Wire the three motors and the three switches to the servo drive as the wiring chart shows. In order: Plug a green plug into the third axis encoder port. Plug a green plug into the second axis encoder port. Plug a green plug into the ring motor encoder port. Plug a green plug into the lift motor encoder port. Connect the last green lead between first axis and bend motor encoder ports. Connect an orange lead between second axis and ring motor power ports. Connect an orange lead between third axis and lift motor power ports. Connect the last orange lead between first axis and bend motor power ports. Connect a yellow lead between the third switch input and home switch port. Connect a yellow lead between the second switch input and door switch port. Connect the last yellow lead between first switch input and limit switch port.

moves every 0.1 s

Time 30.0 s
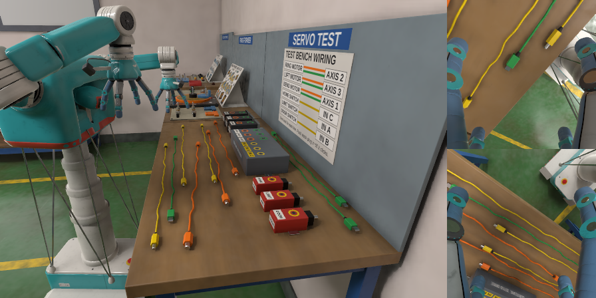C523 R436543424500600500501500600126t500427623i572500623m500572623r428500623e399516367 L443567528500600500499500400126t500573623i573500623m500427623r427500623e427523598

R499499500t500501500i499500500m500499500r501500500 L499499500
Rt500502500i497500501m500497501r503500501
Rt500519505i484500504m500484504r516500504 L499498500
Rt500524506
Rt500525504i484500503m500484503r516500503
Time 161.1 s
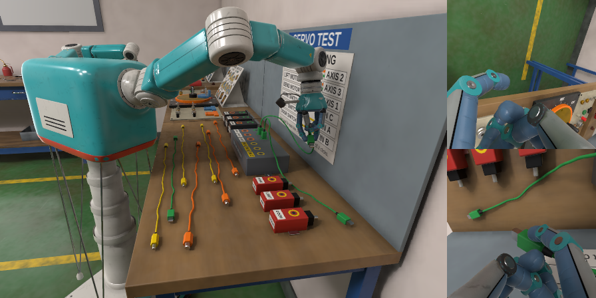C523 R566564427508598481572507569000t500526578i518500626m500519626r515500593e504499396 L372557619477582553412459526000t500474579i525500623m500475624r515500592e312516590

R488477521515504498500
R488477522515504499500
R490478522515503498500e489499490
R490480522514504498500
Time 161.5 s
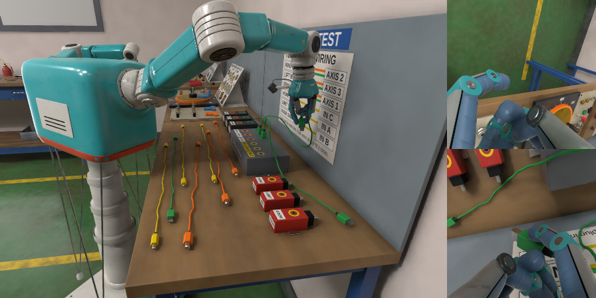C523 R561555438511599503576490564000t500526579i518500626m500519626r515500592e499496392 L372557619477582553413459526000t500474578i525500623m500475624r515500592e312516590

R488482524514504498500
R487485526513504497500
R486488528511505497500
R487489528510505497500
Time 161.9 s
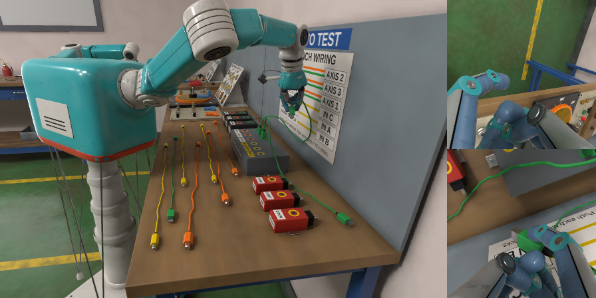C523 R555549450515597520579476556000t500526579i518500626m500519626r515500592e495496389 L372557619477582553412459526000t500474579i525500623m500475624r515500592e312516590

R487491529510505496500
R487492530510505496500
R487492530510505496500
R486492530510505497500
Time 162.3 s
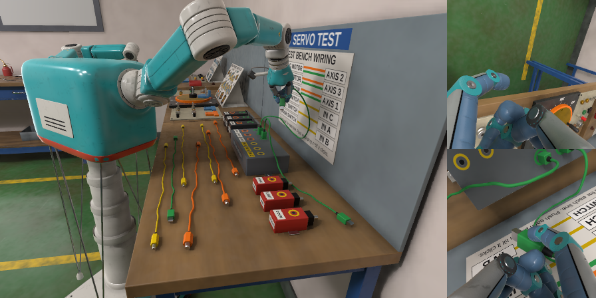C523 R550547462522592531581465546000t500526579i518500626m500519626r515500592e494495388 L372557619477582553412459526000t500474578i525500623m500475624r515500592e312516590

R486491530510505497500
R487491529510505496500
R487491529510505496500
R487492529510505497500
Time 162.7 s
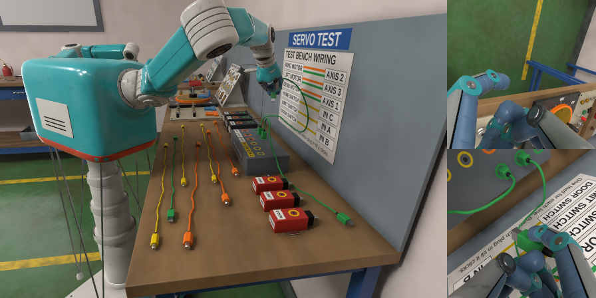C523 R544543475530586542582455534000t500526579i518500626m500519626r515500592e495495389 L372557619477582553412459526000t500474579i525500623m500475624r515500592e312516590

R488492529510504497500
R488492530510504496500
R489493530508504496500
R490495531507504497500
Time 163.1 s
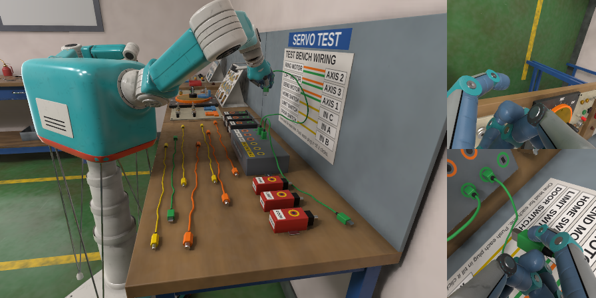C523 R539540491538577552582446520000t500526579i518500626m500519626r515500593e499496392 L372557619477582553412459526000t500474579i525500623m500475624r515500592e312516590

R492497531506503498500
R493499531505501498500
R495501531
R496503531502500499500
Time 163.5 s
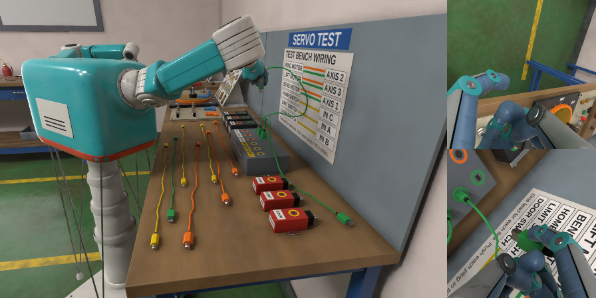C523 R536541505541573556581443516000t500526579i518500626m500519626r515500592e510502401 L372557619477582553412459526000t500474578i525500623m500475624r515500592e312516590

R497503532502500499500
R497502532502500499500
R497502532502500499500e521518533
R496502532502500499500
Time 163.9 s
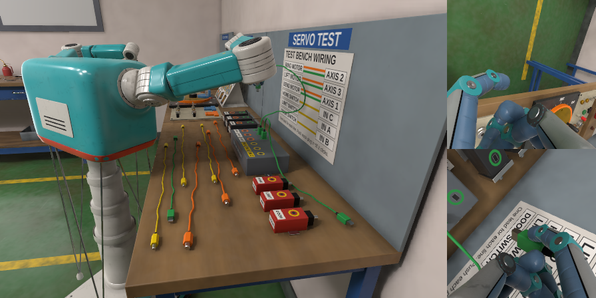C523 R535543520541571558580442514000t500526579i518500626m500519626r515500592e521511415 L372556619477582553412459526000t500474579i525500623m500475624r515500592e312516590

R496502533502500498500
R497503532502500499500
R497502529502500499500
R496501525
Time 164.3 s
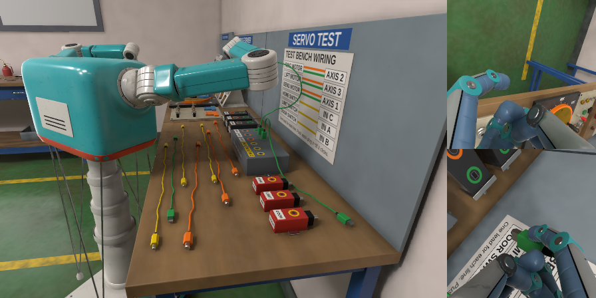C523 R533544533542568559579440512000t500526579i518500626m500519626r515500592e526518430 L372557619477582553412459526000t500474578i525500623m500475624r515500592e312516590

R497500517501500499500
R499500510
hold
hold
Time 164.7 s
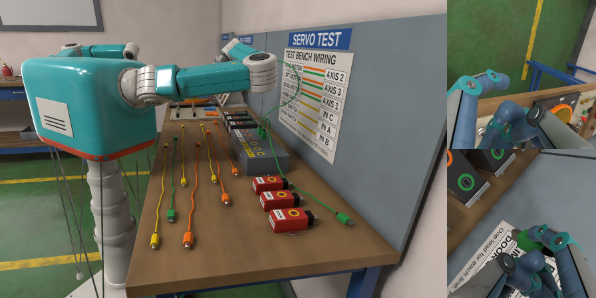C523 R533545537543568560579440512000t500526579i518500626m500519626r515500592e527521436 L372557619477582553412459526000t500474579i525500623m500475624r515500592e312516590

hold
hold
R500499502
R500501505
R499503509500498500500
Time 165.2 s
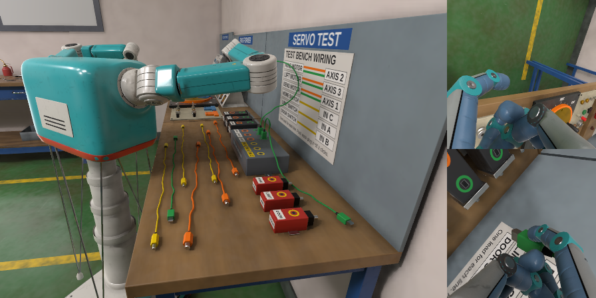C523 R533546539543568560579440512000t500526579i518500626m500519626r515500593e527521437 L372557619477582553412459526000t500474579i525500623m500475624r515500592e312516590

R499504514500497500500
R499507518500497500500
R500509520500497500500e501506515
R501509520500497500500
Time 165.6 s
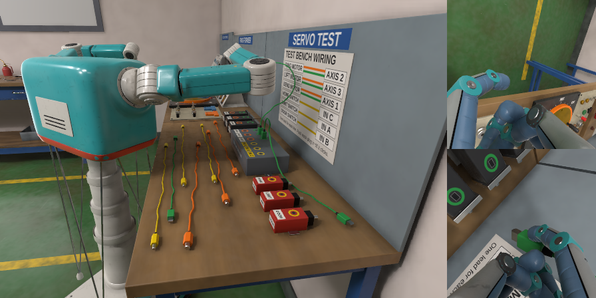C523 R533550548539568562578440516000t500526579i518500626m500519626r515500592e528524444 L372557619477582553412459526000t500474579i525500623m500475624r515500592e312515590

R501508520501496500500
R500508521501496500500
R500508521500496500500
R499508521500496500500
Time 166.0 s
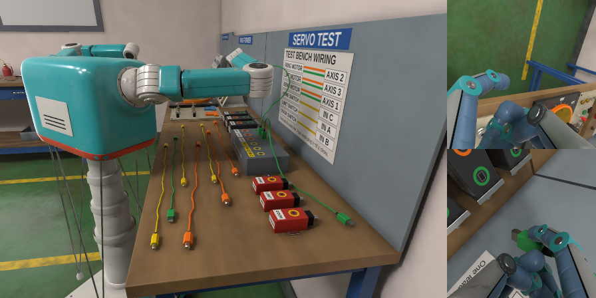C523 R533554557535568564577440521000t500526579i518500626m500519626r515500592e527528451 L372557619477582553412459526000t500474579i525500623m500475624r515500592e312515590

R499508521500497500500
R499508521501497500500
R499509520501496499500
R500509520500496499500
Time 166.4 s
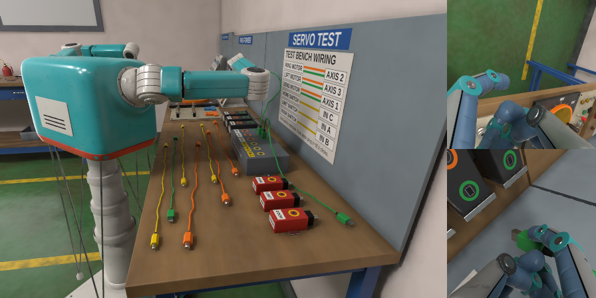C523 R533559567532568566576440525000t500526579i518500626m500519626r515500592e526532459 L372557619477582553412459526000t500474578i525500623m500475624r515500593e312515590

R500508520500496500500
R499508521500496500500
R498509520500495500500
R497510519501492500500
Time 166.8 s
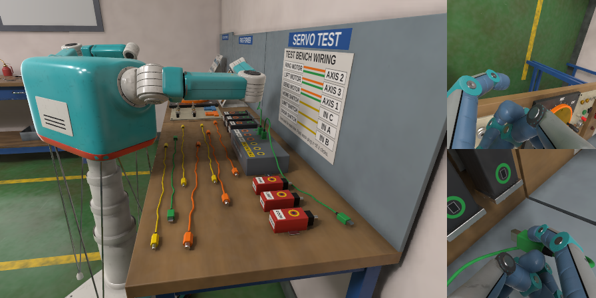C523 R532564576527568568574440531000t500526579i518500626m500519626r515500592e523535467 L372557619477582553412459526000t500474579i525500623m500475624r515500592e312515590

R497511518501490500500
R495512516500488500500
R493512515500487500500
R493512514501487500500
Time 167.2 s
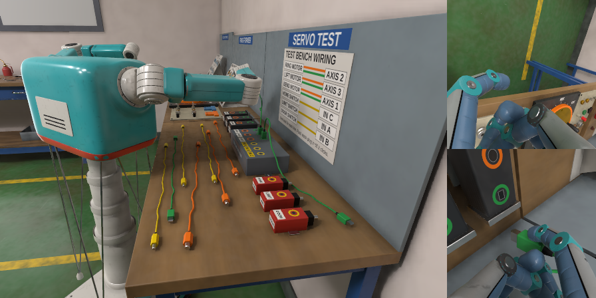C523 R530570584514568572567440544000t500526579i518500626m500519626r515500593e521539472 L372557619477582553412459526000t500474579i525500623m500475624r515500592e312515590

R493512514501487500500
R493514512500487500500
R494517510500488500500
R496517507500491499500
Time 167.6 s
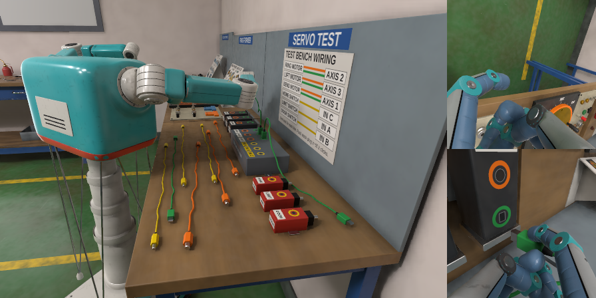C523 R527578589500568574558440555000t500526579i518500626m500519626r515500592e518543478 L372557619477582553412459526000t500474579i525500623m500475624r515500592e312515590

R498516504500494499500
R499511501
R499506500500499500500
Re501499501
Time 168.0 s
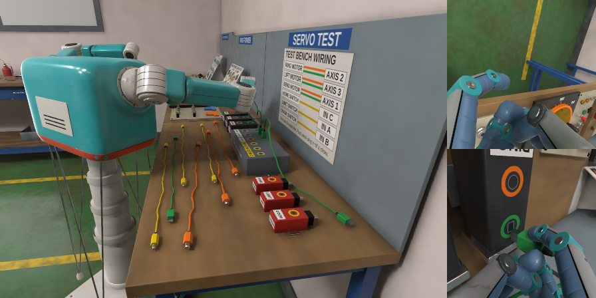C523 R527582590498568573555440557000t500526579i518500626m500519626r515500592e516546479 L372557619477582553412459526000t500474579i525500623m500475624r515500592e312515590

hold
hold
hold
hold
hold
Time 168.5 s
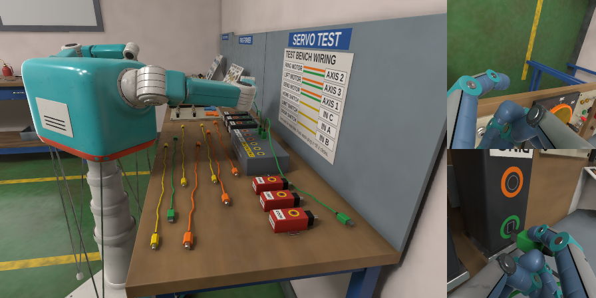C523 R526582590497568573555440558000t500526579i518500626m500519626r515500592e516545479 L372557619477582553412459526000t500474578i525500623m500475624r515500592e312516590

hold
hold
hold
hold
hold
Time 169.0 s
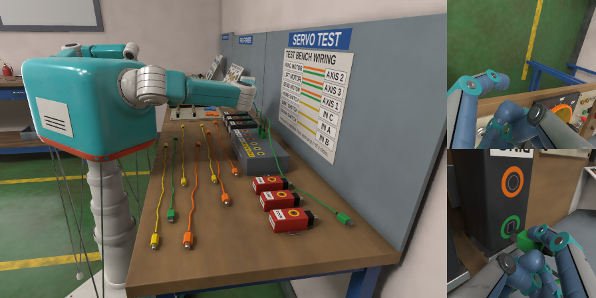C523 R526583590498568573555440558000t500526579i518500626m500519626r515500592e516546479 L372557619477582553412459526000t500474579i525500623m500475624r515500592e312516590

hold
hold
hold
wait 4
R500500500501500501500
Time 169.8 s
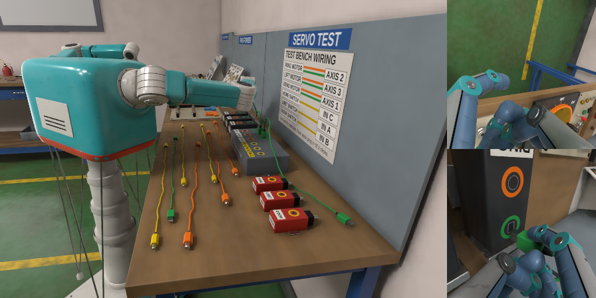C523 R526583590498568573555440558000t500526579i518500626m500519626r515500592e516546479 L372557619477582553412459526000t500474579i525500623m500475624r515500592e312516590

R500501501502500501500
R499501501503500501500
R499501501503500501500
R500501501503500501500
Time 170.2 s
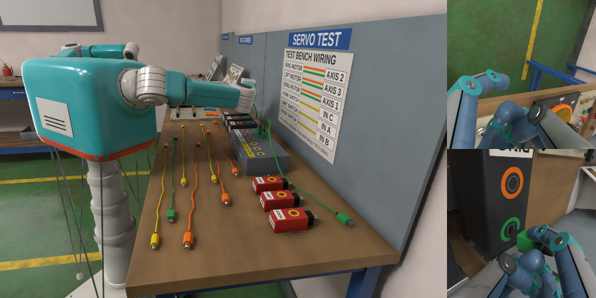C523 R526584591496565576556439556000t500526579i518500626m500519626r515500593e516547479 L372557619477582553412459526000t500474579i525500623m500475624r515500592e312516590

R500501501503500501500
R499501500502500501500
R499501500502500501500
hold
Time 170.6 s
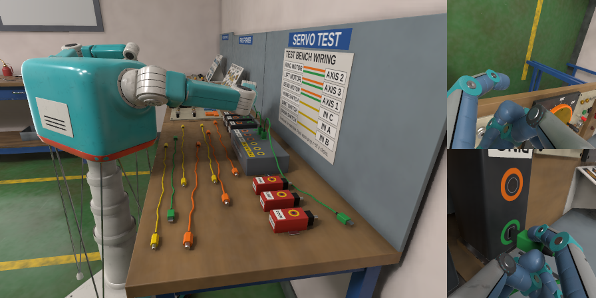C523 R526585592495563578557438553000t500526579i518500626m500519626r515500592e516549479 L372557619477582553412459526000t500474579i525500623m500475624r515500592e312516590

hold
hold
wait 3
R500499499
hold
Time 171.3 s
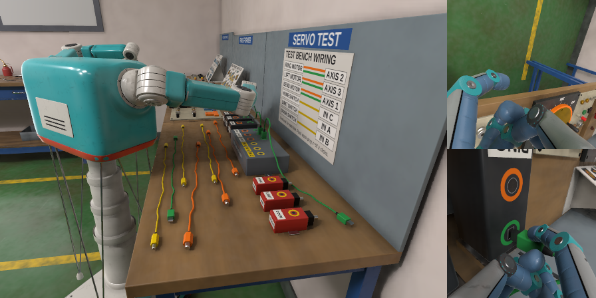C523 R526585592495562578558438553000t500526579i518500626m500519626r515500593e516549479 L372557619477582553412459526000t500474578i525500623m500475624r515500592e312516590

R500500499
hold
R499501500
hold
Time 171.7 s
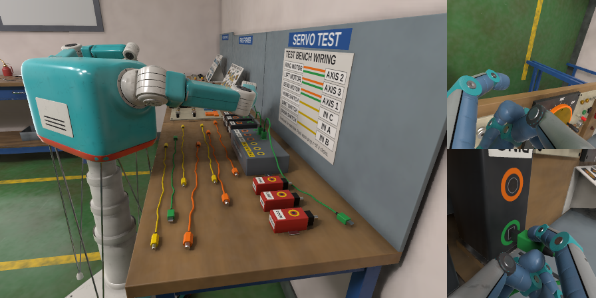C523 R526585592495562578558438553000t500526579i518500626m500519626r515500592e516550479 L372557619477582553412459526000t500474579i525500623m500475624r515500592e312516590

R500498499
hold
hold
hold
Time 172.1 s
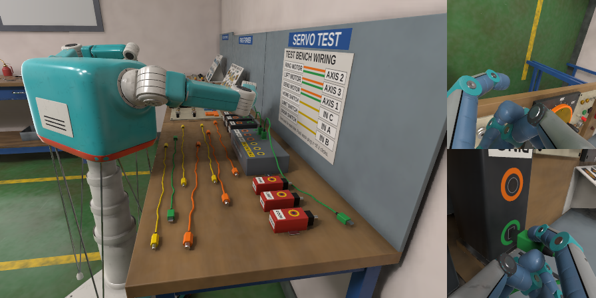C523 R526585592495562578558438553000t500526579i518500626m500519626r515500593e516550479 L372557619477582553412459526000t500474579i525500623m500475624r515500592e312516590

hold
hold
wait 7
R499497500
R499497499
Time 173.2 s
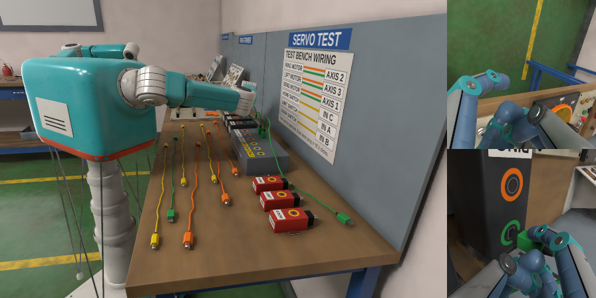C523 R526585592495562578558438553000t500526579i518500626m500519626r515500593e516549479 L372557619477582553412459526000t500474579i525500623m500475624r515500592e312516590

R499496499
R499496498
R498497497
hold
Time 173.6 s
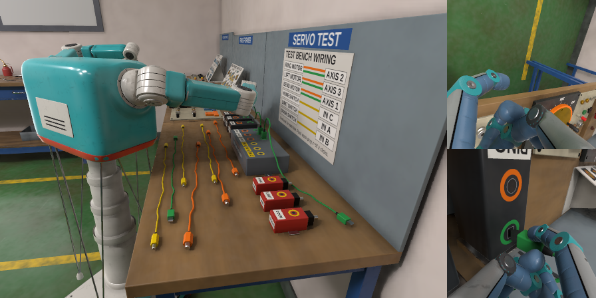C523 R526584591495562578558438553000t500526579i518500626m500519626r515500592e516549478 L372557619477582553412459526000t500474579i525500623m500475624r515500592e312516590

hold
hold
R499499499
R499500499
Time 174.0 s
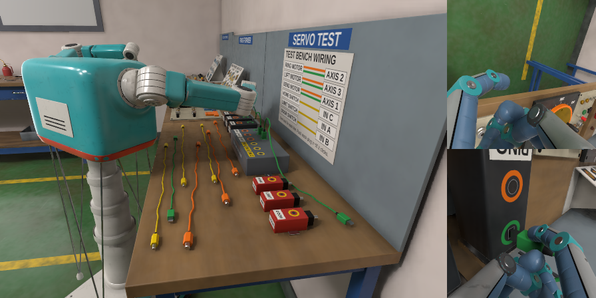C523 R526585591495562578558438553000t500526579i518500626m500519626r515500592e516549478 L372557619477582553412459526000t500474579i525500623m500475624r515500592e312516590

hold
R499500500
hold
R500500499
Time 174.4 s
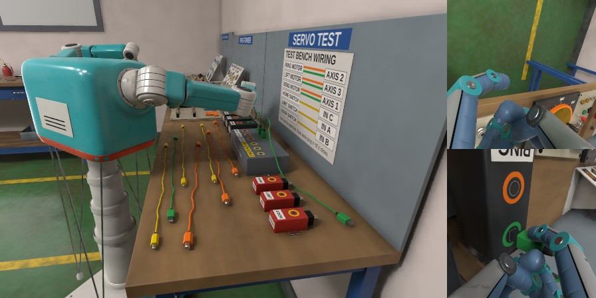C523 R526585591495562578558438553000t500526579i518500626m500519626r515500593e516550478 L372557619477582553412459526000t500474578i525500623m500475624r515500592e312516590

hold
hold
R499500499
hold
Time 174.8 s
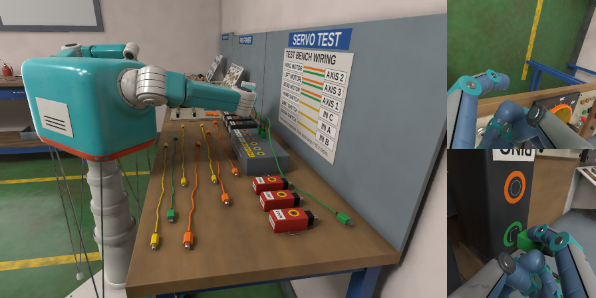C523 R526586591495562578558438553000t500526579i518500626m500519626r515500592e516550478 L372557619477582553412459526000t500474579i525500623m500475624r515500592e312516590

R499500499
hold
R499501499
hold
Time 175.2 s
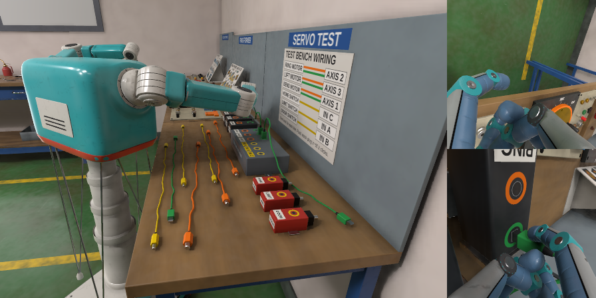C523 R526586591495562578558438553000t500526579i518500626m500519626r515500593e516550478 L372557619477582553412459526000t500474579i525500623m500475624r515500592e312516590

R500501499
R500501499
R499501500
R499501500
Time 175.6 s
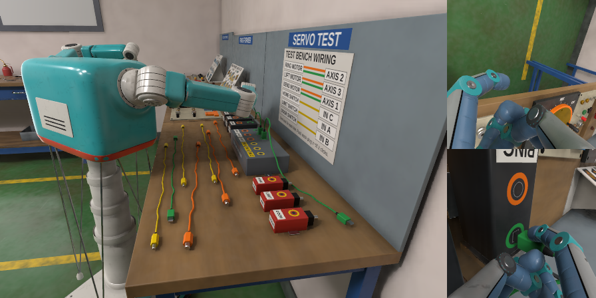C523 R526586591495562578558438553000t500526579i518500626m500519626r515500592e516550478 L372557619477582553412459526000t500474579i525500623m500475624r515500592e312516590

R500501499
R500501499
hold
hold
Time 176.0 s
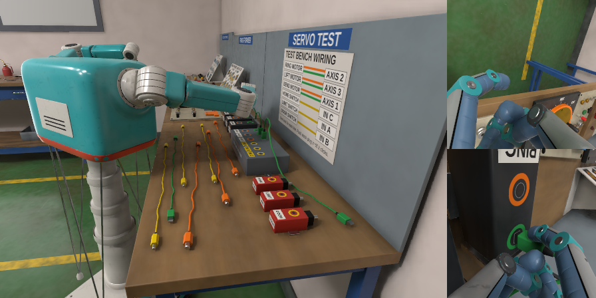C523 R526587591495562578557438553000t500526579i518500626m500519626r515500592e516551478 L372557619477582553412459526000t500474579i525500623m500475624r515500592e312516590

hold
Ri499500499m500498499
Ri508500500m500508500
Rm500507499
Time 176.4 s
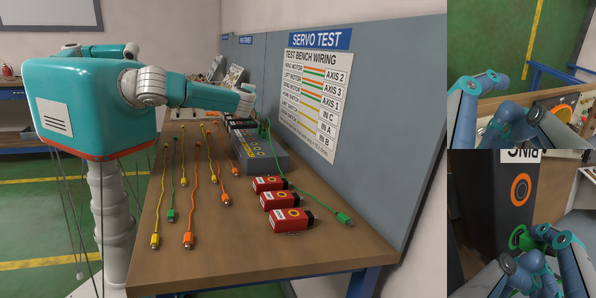C523 R526587591495562578558438553000t500526579i522500626m500523626r515500592e516551478 L372557619477582553412459526000t500474578i525500623m500475624r515500592e312516590

Ri507500499m500507499
Ri503500500m500503500
Ri499500501m500499501
hold
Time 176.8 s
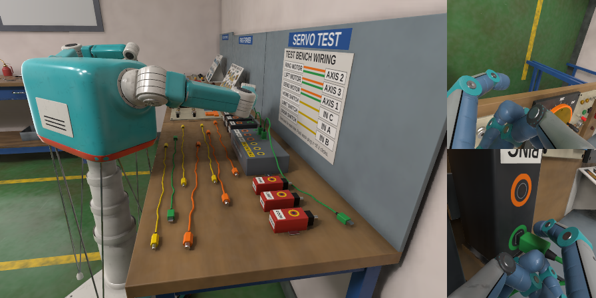C523 R526587591495562578558438553000t500526579i526500627m500526626r515500592e516551478 L372557619477582553412459526000t500474579i525500623m500475624r515500592e312516590

Ri497500501
Ri498500500m500498500
hold
hold
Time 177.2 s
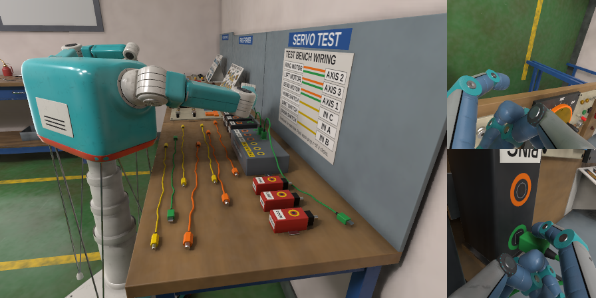C523 R526587591495562578558438553000t500526578i523500627m500525626r515500592e516551478 L372557619477582553412459526000t500474579i525500623m500475624r515500592e312516590

hold
R499496499
R499494499
R500491501
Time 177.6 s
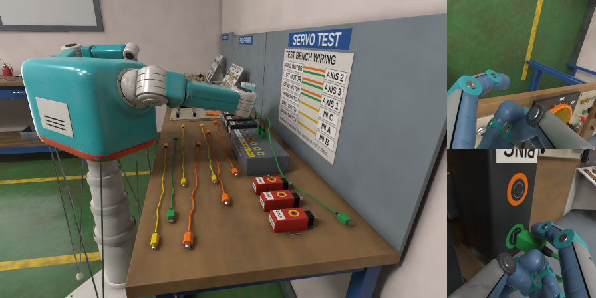C523 R526586591495562578558438553000t500526579i523500627m500525626r515500592e516550478 L372557619477582553412459526000t500474579i525500623m500475624r515500592e312516590

R500490502
R500490502
R501490502i501500499m500501499
R501491502i504500498m500502498
